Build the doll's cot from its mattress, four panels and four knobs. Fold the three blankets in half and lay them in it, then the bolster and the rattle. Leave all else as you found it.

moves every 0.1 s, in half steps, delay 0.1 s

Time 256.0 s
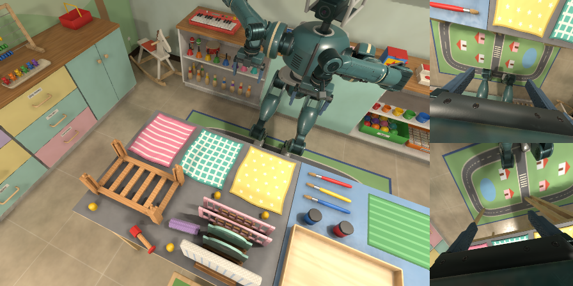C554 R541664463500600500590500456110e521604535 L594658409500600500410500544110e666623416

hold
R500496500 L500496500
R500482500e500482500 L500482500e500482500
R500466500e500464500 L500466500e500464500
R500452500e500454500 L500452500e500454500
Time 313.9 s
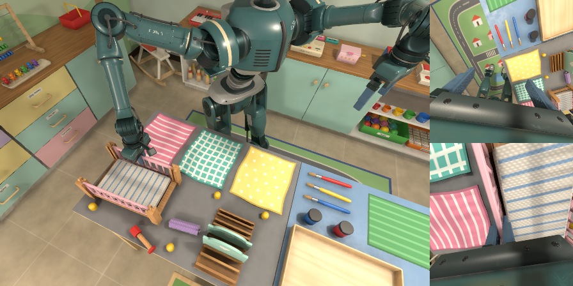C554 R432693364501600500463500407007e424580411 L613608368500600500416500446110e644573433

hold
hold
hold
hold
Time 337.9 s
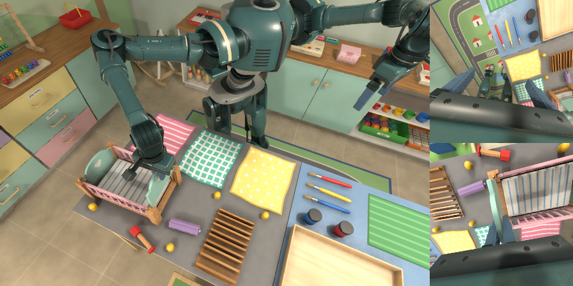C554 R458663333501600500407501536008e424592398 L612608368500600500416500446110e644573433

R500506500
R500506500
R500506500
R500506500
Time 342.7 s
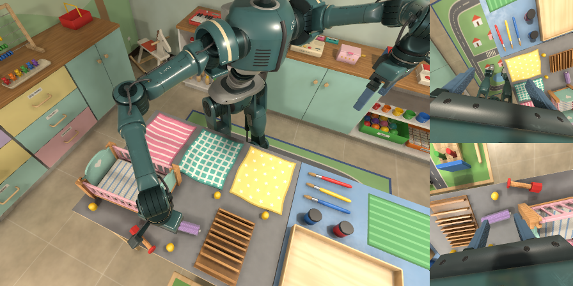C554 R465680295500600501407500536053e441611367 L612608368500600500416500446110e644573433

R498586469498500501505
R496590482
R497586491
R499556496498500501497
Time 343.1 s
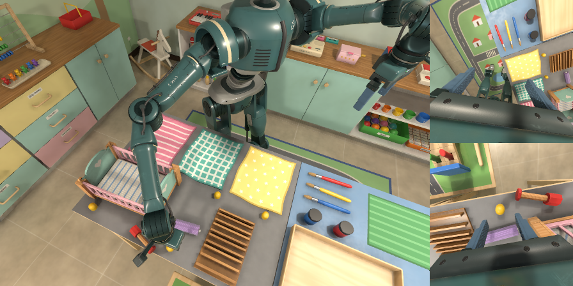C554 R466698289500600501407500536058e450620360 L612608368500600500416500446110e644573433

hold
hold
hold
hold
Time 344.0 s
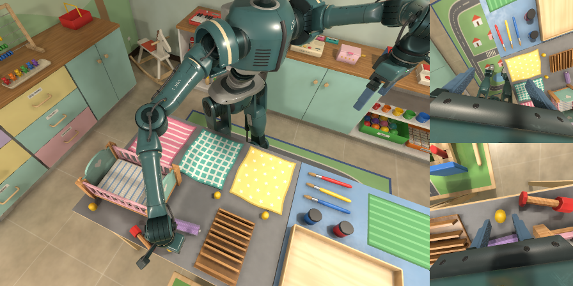C554 R465706288500600500407500536044e455625358 L612608368500600500416500446110e644573433

R500526500
hold
hold
hold
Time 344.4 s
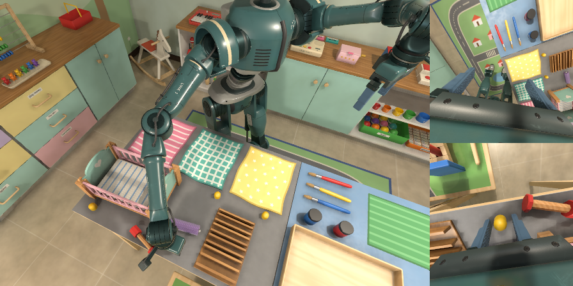C554 R465712288500600500407500536044e458628357 L612608368500600500416500446110e644573433

R500502500501500502460
R500502500501500502460
R498502501500500500460
hold
hold
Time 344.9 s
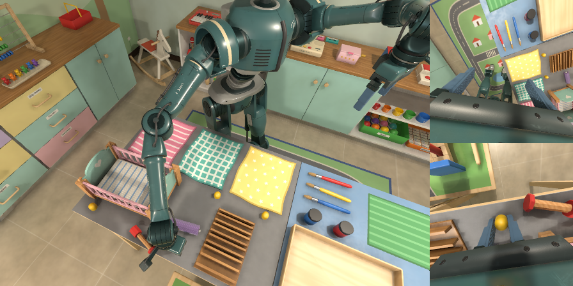C554 R466712288500600500407500536025e458628357 L613608368500600500416500446110e644573433

hold
hold
hold
R497466499
R497428499
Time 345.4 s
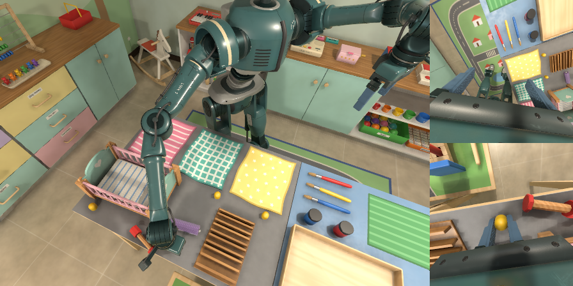C554 R465712288500600500407500536025e457628357 L613608368500600500416500446110e644573433

R500408500
R499410504
R494412513
R489416523
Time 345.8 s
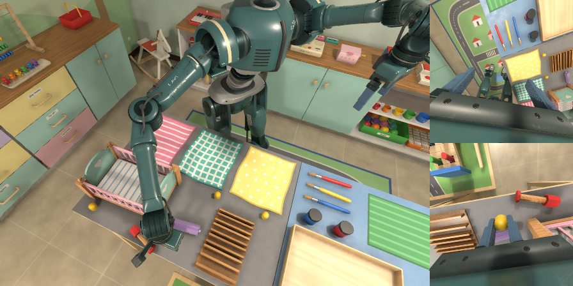C554 R465693289500600499407500536025e450620360 L612608368500600500416500446110e644573433

R481422536
R474432547
R467446558
R461460566
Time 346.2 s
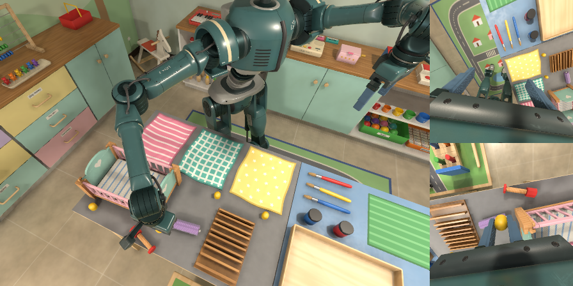C554 R460677297500600499407500536025e440611367 L612608368500600500416500446110e644573433

R456482570
R455500566
R470506542e477480537
R489502517
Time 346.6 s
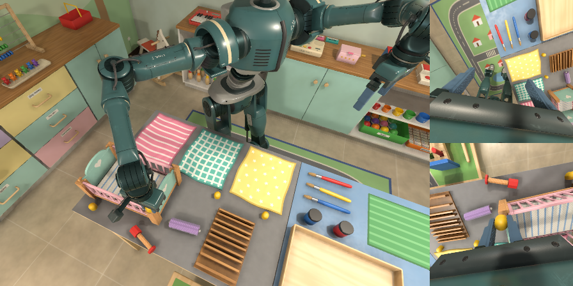C554 R451674311500600500407500536025e430601380 L612608368500600500416500446110e644573433

hold
hold
R499506498
R497512497
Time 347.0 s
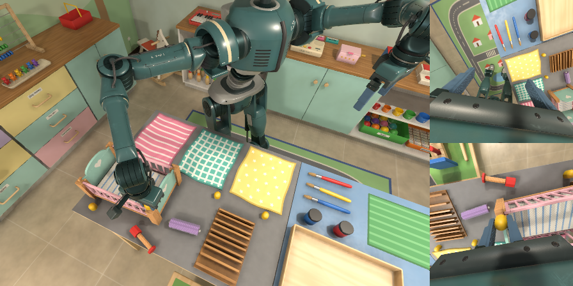C554 R451674312500600500407500536025e429601382 L612608368500600500416500446110e644573433

R497514499
R500512500
R500512500
R500514500
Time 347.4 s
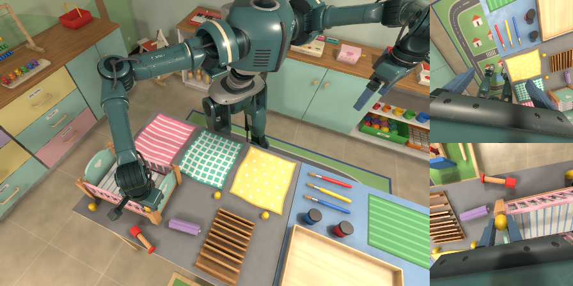C554 R450677312500600500407500536025e430601381 L612608368500600500416500446110e644573433

R500514500
R500512500
hold
hold
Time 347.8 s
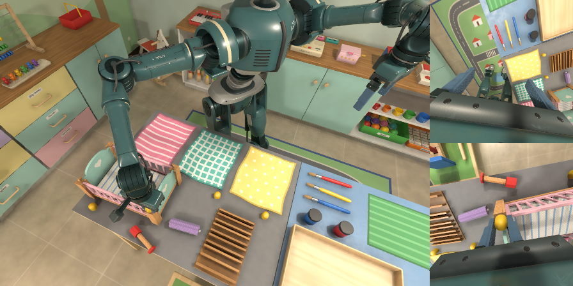C554 R450679312500600500407500536025e430602381 L612608368500600500416500446110e644573433

hold
R499504498
R499506498
R498508501
R498508501
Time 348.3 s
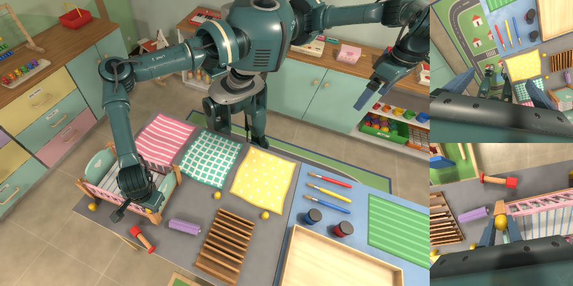C554 R450680312500600500407500536025e430602380 L612608368500600500416500446110e644573433

R498510501
R498510501
R498512501
R498514501
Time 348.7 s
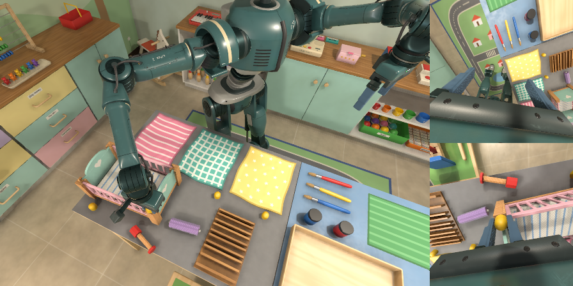C554 R450681312500600499407501536025e430602380 L613608368500600500416500446110e644573433

R498518501
R498520501
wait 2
R498518501
R498514501
R498510501
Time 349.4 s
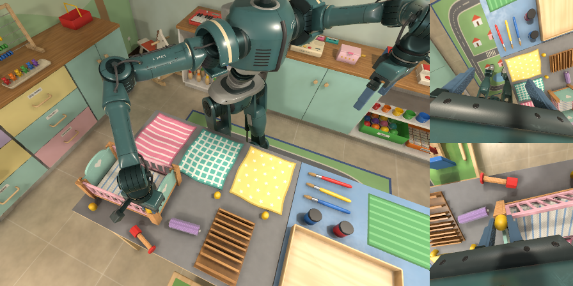C554 R450681312501600499407501536025e430602380 L613608368500600500416500446110e644573433

R498506501
R498502501
R498498501
R498494501
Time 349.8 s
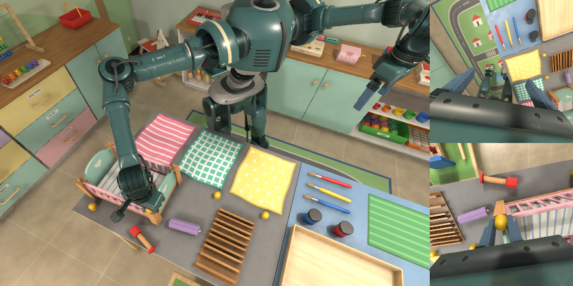C554 R450681312500600500407500536025e430602380 L613608368500600500416500446110e644573433

R499492498
R500494500
R500498500
hold
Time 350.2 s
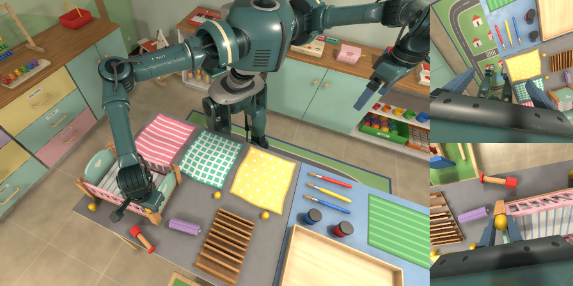C554 R450680312500600500407500536025e430602380 L612608368500600500416500446110e643573433

hold
R500504500
R500508500
hold
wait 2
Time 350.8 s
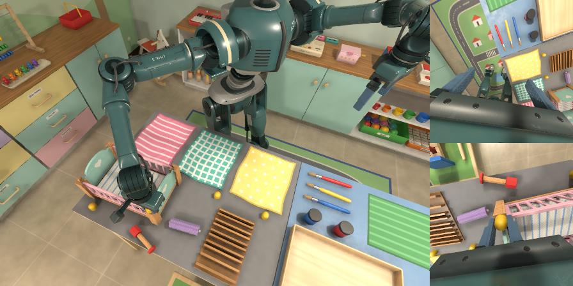C554 R450681312500600500407500536025e430602380 L612608368500600500416500446110e644573433

R500500500500500500514
R500500500500500500509
hold
hold
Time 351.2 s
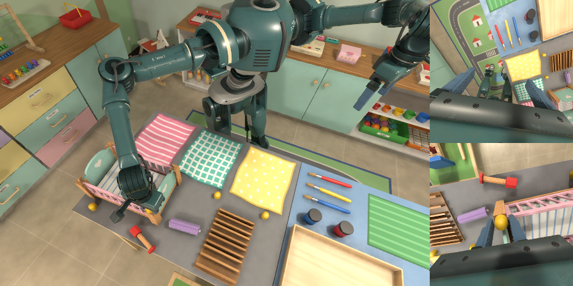C554 R450681312500600500407500536034e430602380 L612608368500600500416500446110e644573433

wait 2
R500496500
R500492500
R500492500
hold
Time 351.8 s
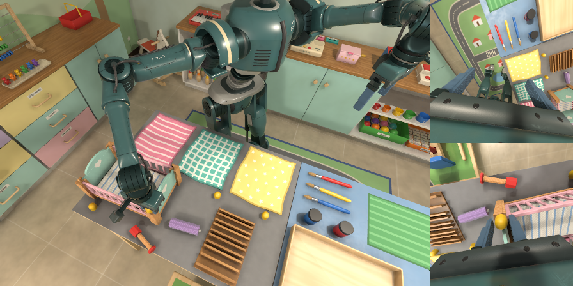C554 R450680312500600500407500536034e430602380 L612608368500600500416500446110e644573433

hold
hold
R500500500500500500467
hold
hold
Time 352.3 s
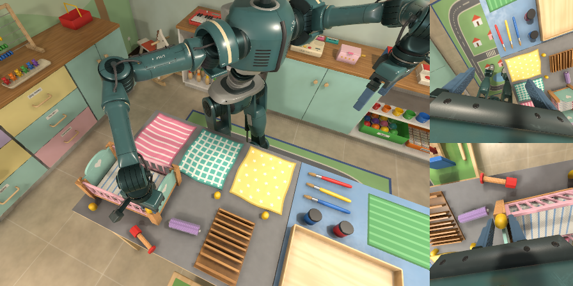C554 R450679312500600500407500536027e430602381 L612608368500600500416500446110e644573433

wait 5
R500504500
R500506500
R500510500
R500512500
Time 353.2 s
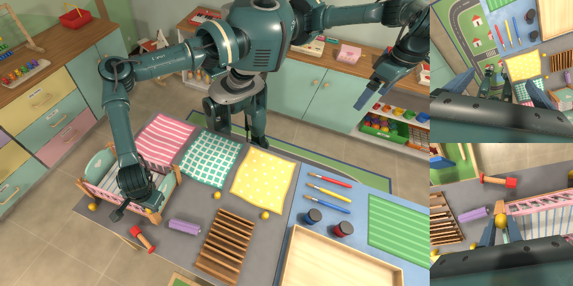C554 R450679312500600500407500536025e430602380 L613608368500600500416500446110e644573433

R500516500
R500518500
R500522500
R500524500
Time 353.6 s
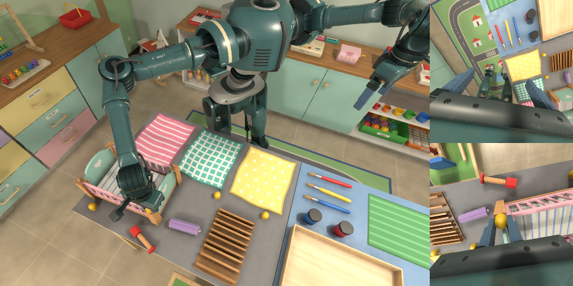C554 R450680312500600499407500536025e430602380 L613608368500600500416500446110e644573433

R500524500
R500522500
hold
R501520502
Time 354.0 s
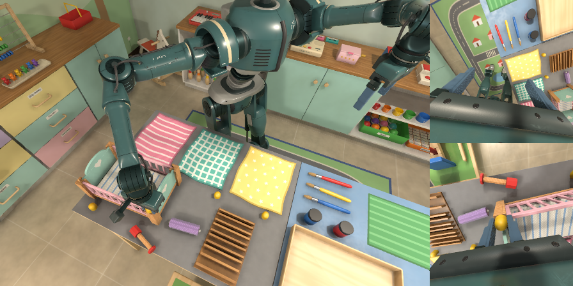C554 R450681312500600499407501536025e430602380 L613608368500600500416500446110e644573433

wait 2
R501514502
R501510502
R501506502
R501500502
R500496500
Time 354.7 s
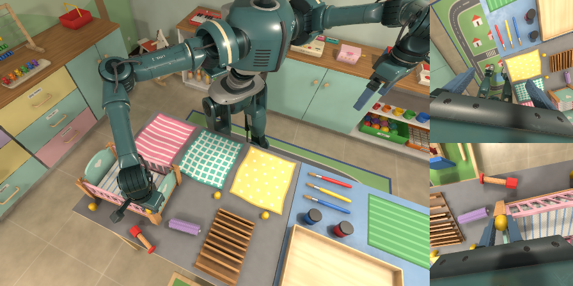C554 R450681312500600499407500536025e430602380 L613608368500600500416500446110e644573433

R500492500
hold
hold
hold
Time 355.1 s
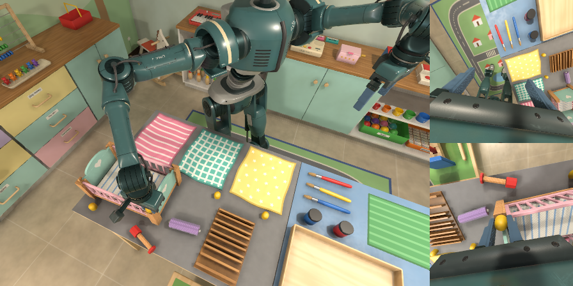C554 R450680312500600500407500536025e430602380 L612608368500600500416500446110e643573433

R500492500
R500484500
R500480500
R500484500
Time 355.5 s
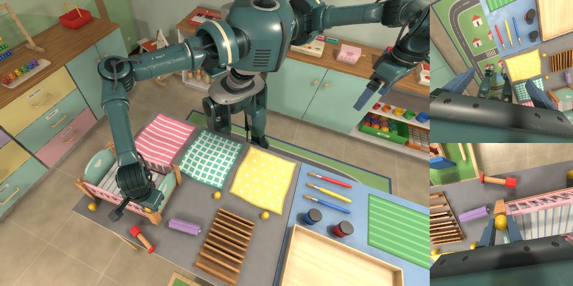C554 R450678312500600500407500536024e430601381 L612608368500600500416500446110e643573433

R500494500
R500504500
R500514500
R500518500
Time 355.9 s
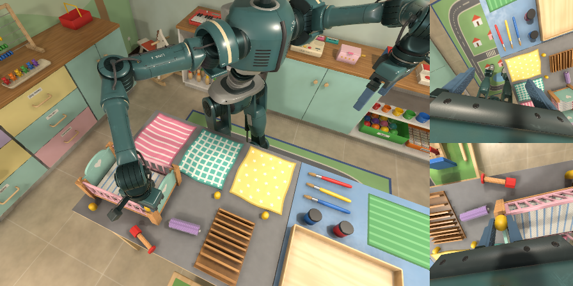C554 R450677312500600500407500536025e430601381 L612608368500600500416500446110e644573433

R500520500
R500518500
R500512500
hold
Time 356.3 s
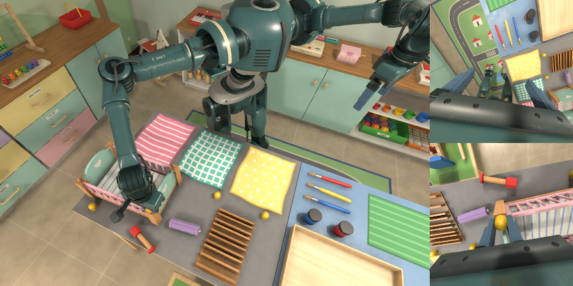C554 R450681312500600500407500536024e430602380 L612608368500600500416500446110e644573433

hold
R500500500500500500515
R500500500500500500509
hold
hold
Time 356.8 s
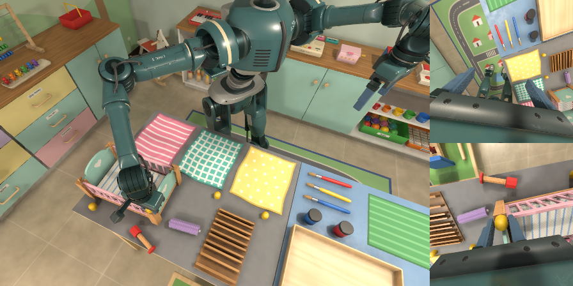C554 R450681312500600500407500536035e430602380 L612608368500600500416500446110e644573433

hold
hold
R500488500
R500476500
R500472500
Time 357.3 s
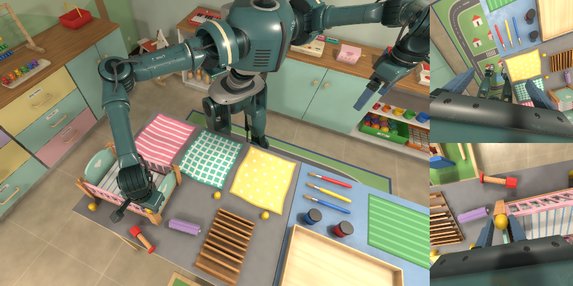C554 R450679312500600500407500536033e430602380 L612608368500600500416500446110e644573433

R500474500500500500467
R500474500
R500474500
R500484500
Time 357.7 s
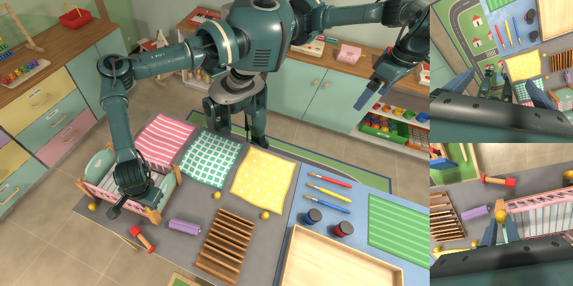C554 R450673312500600500407500536015e429601382 L612608368500600500416500446110e644573433

hold
hold
hold
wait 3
R500504500
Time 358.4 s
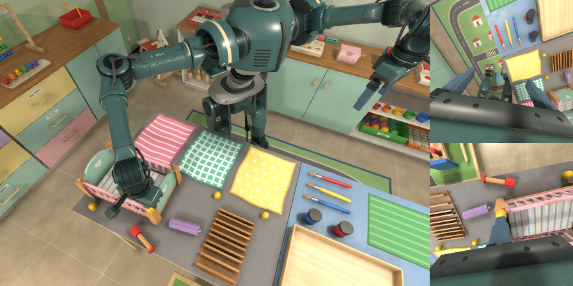C554 R450672312500600500407500536000e429600382 L612608368500600500416500446110e644573433

R500510500
R500512500
R500512500
R500510500
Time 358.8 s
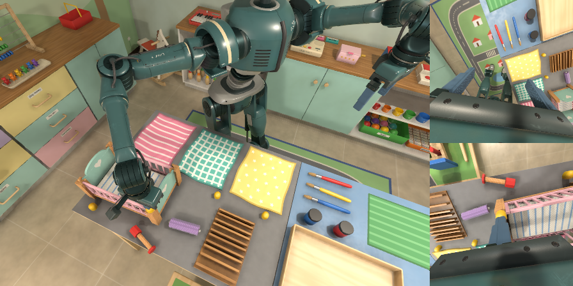C554 R450674312500600500407500536000e430601382 L612608368500600500416500446110e644573433

R500514500
R500518500
R500522500
R500528500
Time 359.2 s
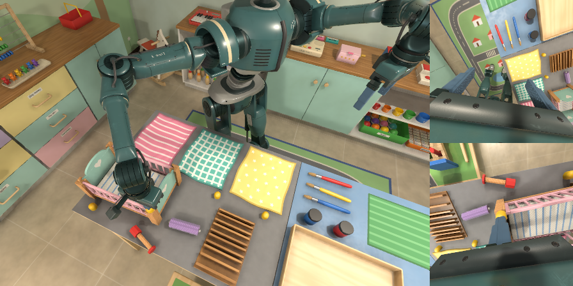C554 R450674312500600499407500536000e430601382 L613608368500600500416500446110e644573433

R500532500
hold
hold
R500522500
R500514500504500501534
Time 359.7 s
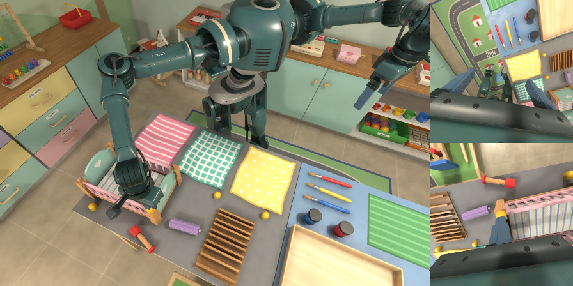C554 R450674312500600499407501536000e430601381 L613608369500600500416500446110e644573433

R500504500
R500494500
hold
R500494500
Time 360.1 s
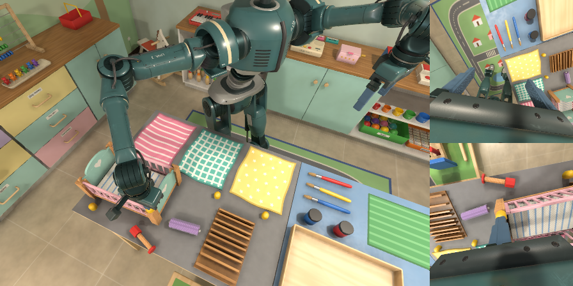C554 R450674312500600501407500536001e430601381 L612608368500600500416500446110e644573433

hold
hold
hold
hold
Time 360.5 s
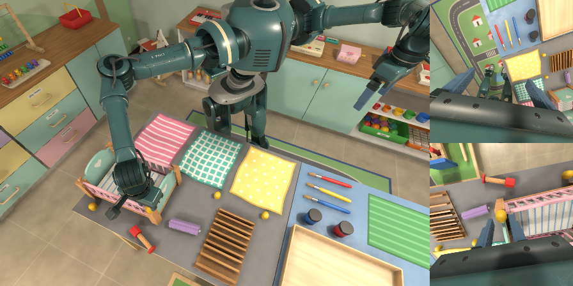C554 R450673312500600500407500536034e430601381 L612608368500600500416500446110e643573433

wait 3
R500514500
R500528500
R500534500
R500530500
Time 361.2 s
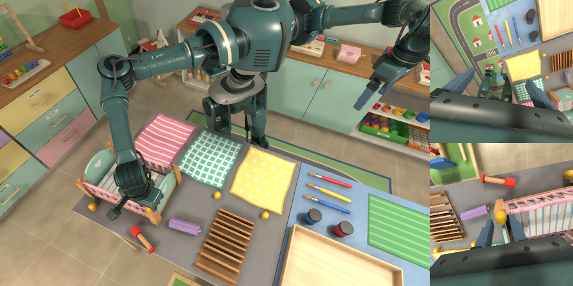C554 R450676312500600501407500536034e430601381 L612608368500600500416500446110e644573433

R500520500
hold
R500500500
hold
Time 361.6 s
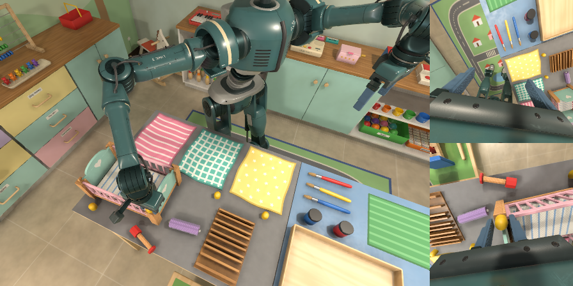C554 R450680312500600501407500536034e430602380 L612608368500600500416500446110e644573433

R500500500498500501497
R500500500498500501496
R500500500500500500500
R500500500500500500497
hold
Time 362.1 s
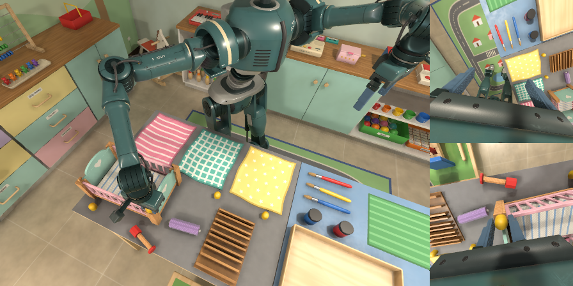C554 R450680312500600500407500536030e430602380 L612608368500600500416500446110e644573433

R500500500500500500497
hold
R500500500
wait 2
R500498500
R500494500
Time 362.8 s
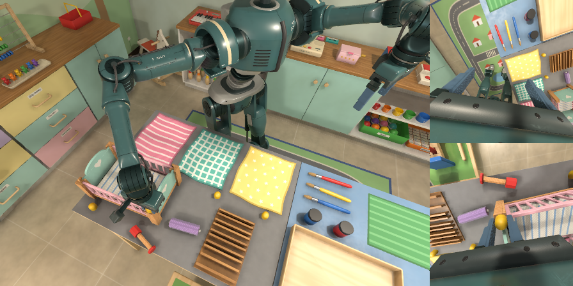C554 R450680312500600500407500536025e430602380 L612608368500600500416500446110e644573433

R500494500
R500494500
hold
hold
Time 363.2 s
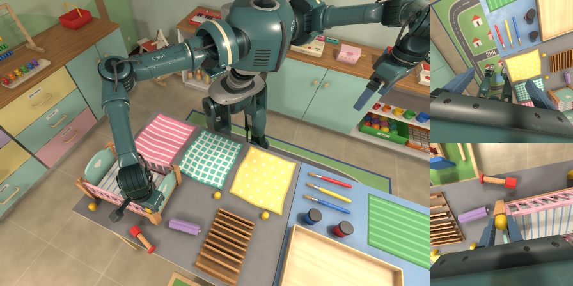C554 R450679312500600500407500536025e430601380 L612608368500600500416500446110e644573433

hold
R500504500
R500506500
R500508500
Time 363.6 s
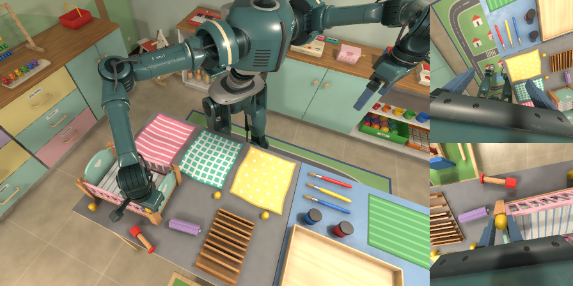C554 R450679312500600500407500536025e430601380 L612608368500600500416500446110e644573433

R501508502
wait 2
R500502500
hold
R500502500500500500514
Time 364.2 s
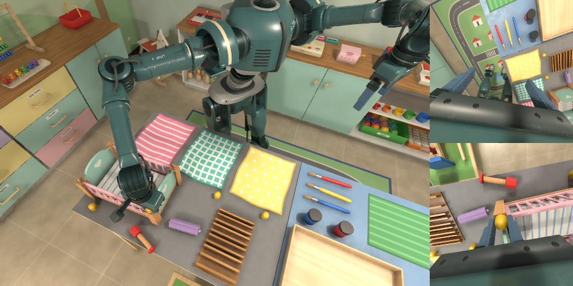C554 R450680312500600500407500536025e430602380 L612608368500600500416500446110e644573433

hold
hold
hold
hold
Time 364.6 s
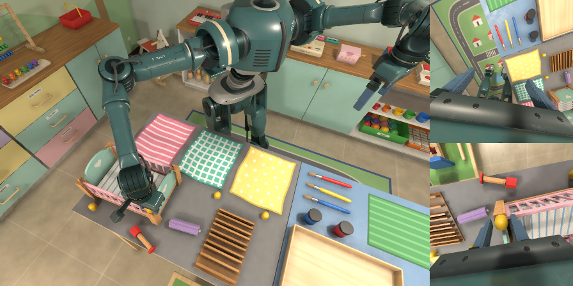C554 R450680312500600500407500536039e430602380 L612608368500600500416500446110e644573433

hold
R502460499500500500508
R510428499502500499513
R544442498504500499500
R580482498506500498500
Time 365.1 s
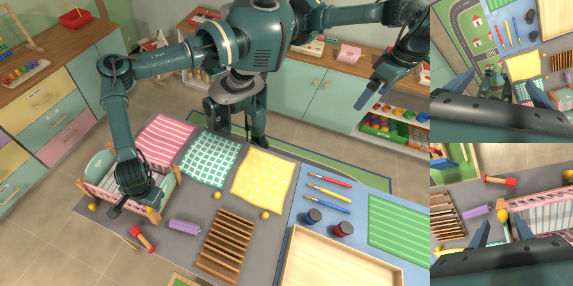C554 R452671312500600500407500536052e430600381 L612608368500600500416500446110e644573433

R598500496506500498500
R602502497508500497503
R601500498507500496500
R601502498507500496500
